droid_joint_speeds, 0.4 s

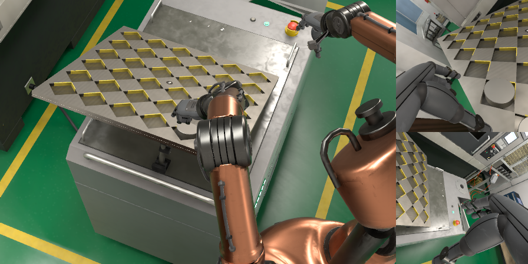R joints -6 18 -12 97 -21 27 4, 554 -257 1434, 0 0 -100, 100 0 0, 81, tips 13 -10 103, 18 89 104, 3 89 105, -11 90 102. L joints -30 39 -12 107 -70 47 118, 515 97 1311, 1 -1 -100, -71 -71 0, 61, tips 13 11 103, 13 -89 104, 5 -37 61, -8 -34 55. Torso joints 455. Camera -197 406 2596, 45 -21 -87, -39 -92 2

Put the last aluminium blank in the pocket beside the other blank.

[0.01, 0.01, 0.00, -0.01, 0.01, 0.00, -0.01, 0.00, 0.000, 0.000, 0.000, 0.000, 0.000, 0.000, 0.000, 0.000, 0.000, 0.000, 0.000, 0.000, -0.18, -0.48, 0.01, 0.48, 0.03, 0.14, 0.05, 0.24, 0.000, 0.000, 0.000, 0.000, 0.000, 0.000, 0.000, 0.000, 0.000, 0.000, 0.000, 0.000, 0.000]
